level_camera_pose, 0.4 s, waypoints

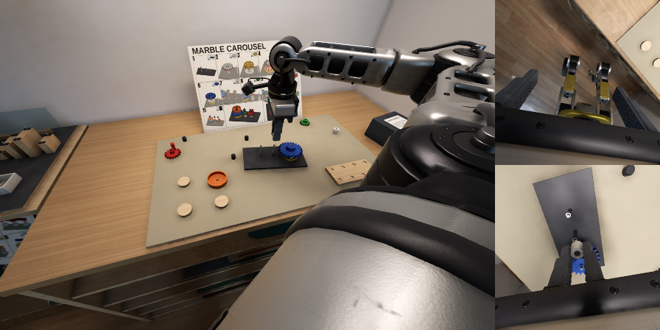R 85 325 446, 1 100 0, -7 0 100, 17. L -288 116 21, 0 100 0, 70 0 72, 110. Base. Head -46 46. Camera 1230, 0 72 70, 100 0 0
R521581361501600500493500600017 L428529255500600500570500572110 B500500500 E500500

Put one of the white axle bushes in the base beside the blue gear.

R521582361501600500493500600000
